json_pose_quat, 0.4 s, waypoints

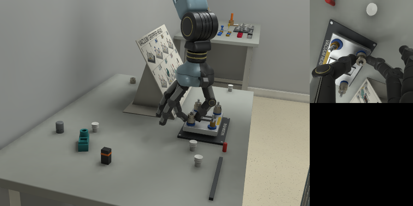R 348 156 66, 0 -1 -100, 84 54 0, 19, tips 0 -23 175, 30 95 176, 0 20 177, -30 97 175. Base. Camera 49 1141 488, 37 -86 -35, -91 -41 5
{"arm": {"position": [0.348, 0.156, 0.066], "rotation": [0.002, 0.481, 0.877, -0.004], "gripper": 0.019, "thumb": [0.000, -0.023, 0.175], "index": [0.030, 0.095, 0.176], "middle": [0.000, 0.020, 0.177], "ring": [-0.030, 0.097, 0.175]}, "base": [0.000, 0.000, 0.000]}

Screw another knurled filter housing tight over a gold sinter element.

{"arm": {"position": [0.348, 0.156, 0.067], "rotation": [0.002, 0.762, 0.647, 0.000], "gripper": 0.005, "thumb": [0.000, 0.001, 0.164], "middle": [0.000, -0.017, 0.158], "ring": [-0.030, 0.094, 0.176]}, "base": [0.001, 0.000, 0.000]}
